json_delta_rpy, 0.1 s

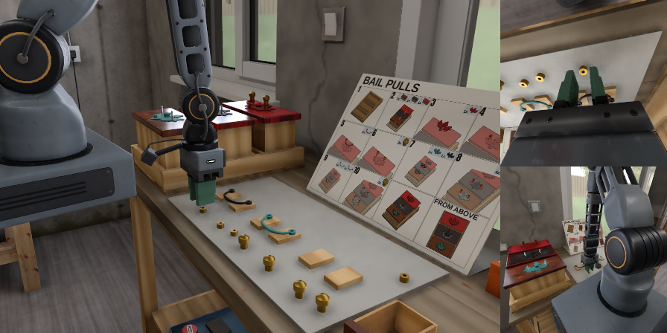R 318 -94 45, 0 0 -100, 12 99 0, 22. Base. Camera -81 -795 376, 56 76 -32, 80 -60 0

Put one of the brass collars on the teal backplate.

{"arm": {"position": {"x": -0.3, "y": -0.2, "z": -6.0}}}
